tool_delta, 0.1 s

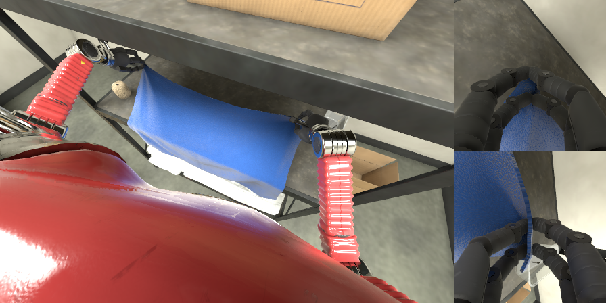R 293 486 376, 14 62 77, 38 -75 54, 0, tips 17 -5 147, 18 8 148, -18 6 148, -18 -6 148. L -413 471 707, 30 62 73, 84 -53 10, 0, tips 18 3 146, 18 -6 147, -18 -4 147, -18 9 144. Head 25 63. Camera 1514, 0 89 45, 100 0 0

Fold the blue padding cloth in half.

R497524512491497497500t501532478i500455464m500455464r500545464 L514518513499504501500t500470478i500544464m500542465r500463474 E500500
